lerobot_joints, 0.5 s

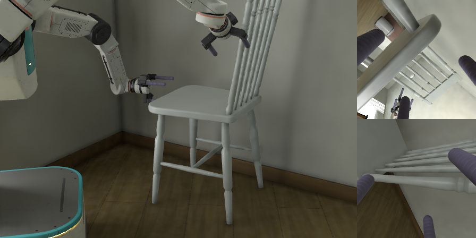R joints 135 -5 12 82 93 -41 -30, 790 68 747, 46 74 -50, -1 56 83, 116. L joints 78 40 -14 51 -98 118 -34, 655 594 447, 87 -49 1, 42 76 49, 116. Torso joints 380. Camera 315 -1495 1024, 17 93 -33, 98 -19 -2
{"right_j1.pos": 135.0, "right_j2.pos": -5.2, "right_j3.pos": 12.1, "right_j4.pos": 81.6, "right_j5.pos": 93.4, "right_j6.pos": -41.3, "right_j7.pos": -29.5, "right_grip.pos": 100, "left_j1.pos": 78.1, "left_j2.pos": 40.1, "left_j3.pos": -13.7, "left_j4.pos": 50.8, "left_j5.pos": -98.3, "left_j6.pos": 117.6, "left_j7.pos": -33.8, "left_grip.pos": 100, "t1.pos": 380.3}

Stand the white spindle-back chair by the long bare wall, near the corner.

{"right_j1.pos": 135.0, "right_j2.pos": -5.0, "right_j3.pos": 12.0, "right_j4.pos": 81.6, "right_j5.pos": 93.2, "right_j6.pos": -41.5, "right_j7.pos": -29.4, "right_grip.pos": 100, "left_j1.pos": 78.6, "left_j2.pos": 40.1, "left_j3.pos": -13.8, "left_j4.pos": 51.3, "left_j5.pos": -98.5, "left_j6.pos": 117.7, "left_j7.pos": -34.0, "left_grip.pos": 100, "t1.pos": 380.4}
